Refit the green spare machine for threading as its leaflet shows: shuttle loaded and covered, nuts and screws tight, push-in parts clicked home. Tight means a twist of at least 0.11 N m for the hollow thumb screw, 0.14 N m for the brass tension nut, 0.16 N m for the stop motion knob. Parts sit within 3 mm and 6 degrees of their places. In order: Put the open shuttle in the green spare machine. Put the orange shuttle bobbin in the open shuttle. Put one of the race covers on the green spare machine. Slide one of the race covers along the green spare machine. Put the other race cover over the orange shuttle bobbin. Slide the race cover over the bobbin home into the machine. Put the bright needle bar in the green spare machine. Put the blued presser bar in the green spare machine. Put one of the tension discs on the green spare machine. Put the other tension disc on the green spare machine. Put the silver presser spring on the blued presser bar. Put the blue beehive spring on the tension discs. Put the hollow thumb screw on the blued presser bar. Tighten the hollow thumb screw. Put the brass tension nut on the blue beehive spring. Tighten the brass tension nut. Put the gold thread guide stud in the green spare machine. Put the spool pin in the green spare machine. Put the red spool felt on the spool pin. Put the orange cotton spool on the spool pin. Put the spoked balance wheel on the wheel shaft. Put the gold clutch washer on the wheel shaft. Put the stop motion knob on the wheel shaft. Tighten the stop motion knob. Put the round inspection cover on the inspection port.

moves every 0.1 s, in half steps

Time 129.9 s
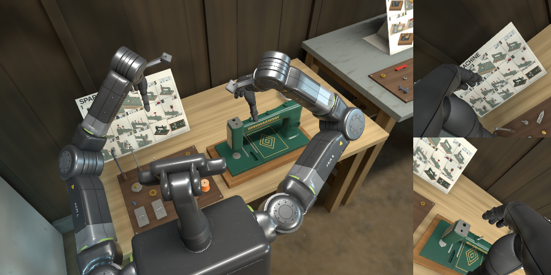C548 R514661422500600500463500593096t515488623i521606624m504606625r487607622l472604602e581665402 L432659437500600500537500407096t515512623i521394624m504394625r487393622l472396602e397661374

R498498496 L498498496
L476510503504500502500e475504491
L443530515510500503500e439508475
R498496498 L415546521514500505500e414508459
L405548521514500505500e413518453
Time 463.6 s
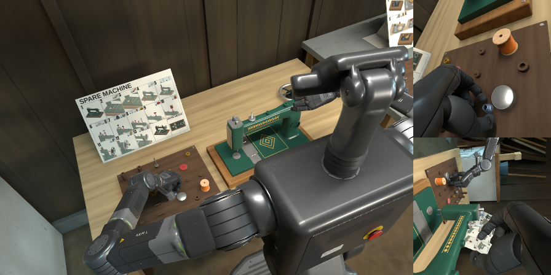C548 R562690449446568550422482440010t515529624i515564625m506543575r490540566l478539559e664677396 L445756407501600500445500416012t515472624i515434626m506457574r490460566l479461560e425680316

L500500500
L500502500
hold
L500498500
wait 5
Li500501500
Lt500495500i500506500
hold
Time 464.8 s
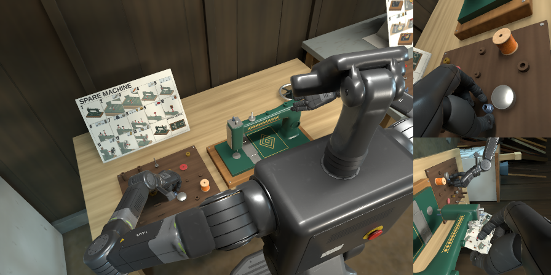C548 R562690449446568550422482440010t515529624i515564625m506543575r490540566l478539559e664677396 L445756407501600500445500416008t515470624i515437626m506457574r490460566l479461560e425680317

Li500506500
Lt500496500i501505500
Lt500496500
Lt500498500
Lt500497499i500506498
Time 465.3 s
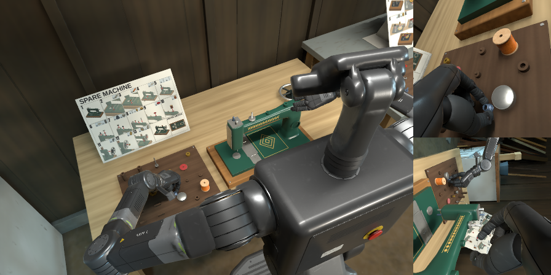C548 R562690449446568550422482440010t515529624i515564625m506543575r490540566l478539559e664677396 L445756407501600500445500416003t515467625i516441626m506457574r490460566l479461560e425680317

Lt501494498i501509497m500500497r500500497l501500497
Li501508497
Lt500492498i501508498m500500497r500500497
Lm500500497r500500497l500500498
Lm500500497l500500498
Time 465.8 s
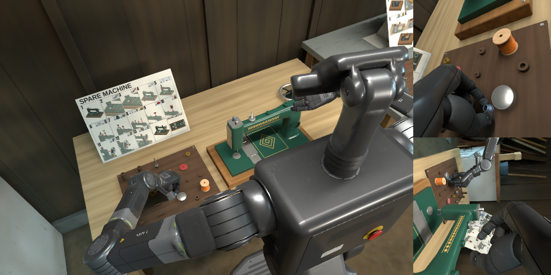C548 R562690449446568550422482440010t515529624i515564625m506543575r490540566l478539559e664677396 L445756407501600500445500416002t515467624i516443626m506456570r490460562l479461556e425680317

Lt501492498m500500497r500500497l500500498
Lt501493498m500500497l500499498
Lt501494498i501506498m500500497r500499498
L500502498
Li501505498r500498499
Li501506498m500500501r500499500
Lt500492498i501507498m500499500
Li501508498r500499499l500499499
Lt501492498m500500499
L500498500m500500499
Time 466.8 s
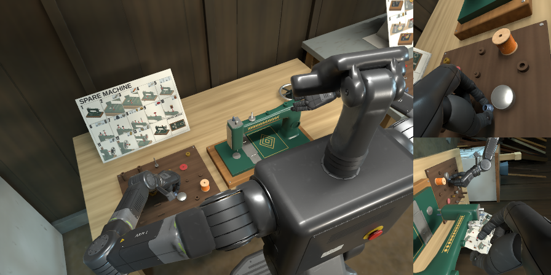C548 R562690449446568550422482440010t515529624i515564625m506543575r490540566l478539559e664677396 L445756407501600500445500416002t515467624i516443626m507455566r490458558l478459553e425680316

L500494500
L500490500t501493498i501507497
L498488500i501507498
Lt500494499i501506498
Lt500493498i501507498
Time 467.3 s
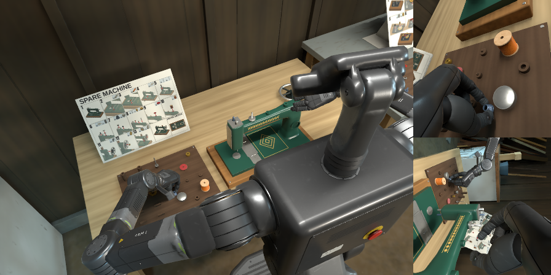C548 R562690449446568550422482440010t515529624i515564625m506543575r490540566l478539559e664677396 L444755407501600500445500416002t516466624i516443626m507455565r490458558l478459553e425679316

hold
hold
hold
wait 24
L502496502
L502492502
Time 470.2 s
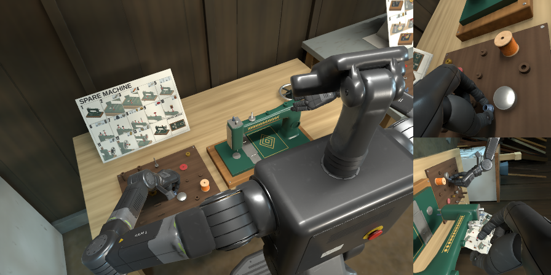C548 R562690449446568550422482440010t515529624i515564625m506543575r490540566l478539559e664677396 L445754407501600500445500416002t515466624i516443626m507455565r490458558l478459553e425679316

L502490502
L500490500
L502490500t501494499m500500501r500500501
L502490500
L508488506
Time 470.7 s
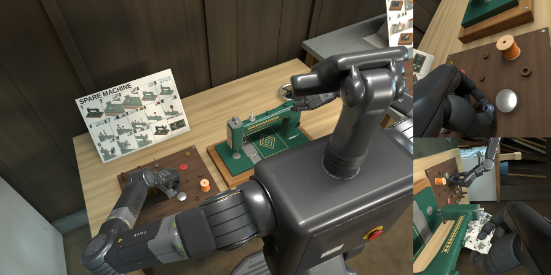C548 R562690449446568550422482440010t515529624i515564625m506543575r490540566l478539559e664677396 L445752408501600500445500416002t516467625i516443626m507456566r490458559l478459553e424678316

L513486511i501506498
L515484513t501495498i501505498l500501501
L513482513t501496499i501504499m500501501r500501501
L513480513t500496499m500501502r500501502l501501502
L515482513t500493498i501506498
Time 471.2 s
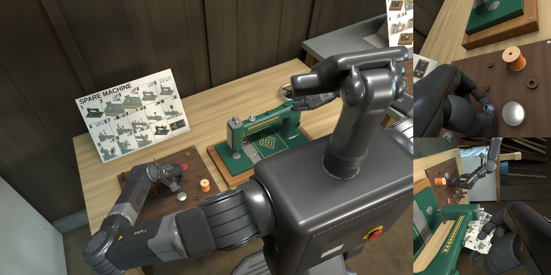C548 R562690449446568550422482440010t515529624i515564625m506543575r490540566l478539559e664677396 L449748411501600500445500416002t516467625i516443626m507456567r490459560l479460554e424678318

L523484515i501507498m500499500r499500500l501500500
L531486520500498500500
L535486522500496500500i501507498m500500499r500500498
L535488522500496500500
L535490522500496502500
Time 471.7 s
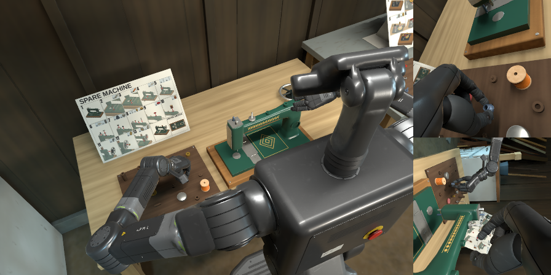C548 R562690449446568550422482440010t515529624i515564625m506543575r490540566l478539559e664677396 L457745416500600500447500415002t516466624i516443626m507456567r490459559l479460554e425680322

L535490522
L535488522502496500500
L535490522
L537490522500496500500t501494499
L535488520
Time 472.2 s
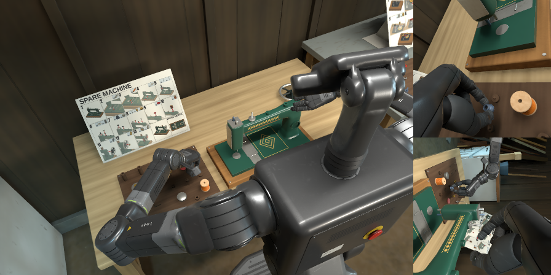C548 R562690449446568550422482440010t515529624i515564625m506543575r490540566l478539559e664677396 L466742422500600500450500413002t516466624i516443626m507456567r490459559l479460554e428683328

L537488522500496500500r500500501
L535490522500496500500t500495498i500506498
L537490522500496500500t500496499i500504499m500500501l500500501
L533488520m500500502r500500501
L527488515500498500500r500500502l500500502
